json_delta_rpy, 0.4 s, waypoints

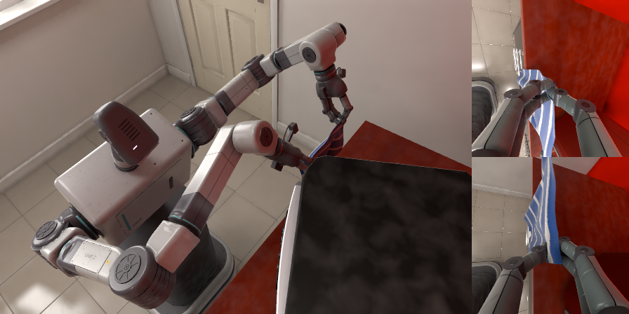R 481 324 1085, 31 52 -79, 93 0 36, 0, tips 0 -5 146, 12 3 148, -12 5 147. L 475 528 1099, 46 0 -89, 89 0 46, 0, tips 0 3 146, 12 -4 146, -12 -4 147. Camera 763 -191 1868, -46 42 -78, 75 65 -9

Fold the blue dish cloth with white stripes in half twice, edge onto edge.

{"right": {"position": {"x": 59.7, "y": 2.0, "z": -8.2}, "rotation": {"roll": -1.5, "pitch": -11.3, "yaw": -0.4}, "thumb": {"thumb_x": 0.0, "thumb_y": 28.5, "thumb_z": -18.4}, "index": {"index_x": 0.0, "index_y": -22.6, "index_z": -12.8}, "middle": {"middle_x": 0.0, "middle_y": -21.9, "middle_z": -12.2}}, "left": {"position": {"x": 61.9, "y": 1.6, "z": -8.9}, "rotation": {"roll": 0.1, "pitch": -0.2, "yaw": 0.1}, "thumb": {"thumb_x": 0.0, "thumb_y": -26.6, "thumb_z": -16.9}, "index": {"index_x": 0.0, "index_y": 21.2, "index_z": -11.5}, "middle": {"middle_x": 0.0, "middle_y": 22.5, "middle_z": -13.0}}}
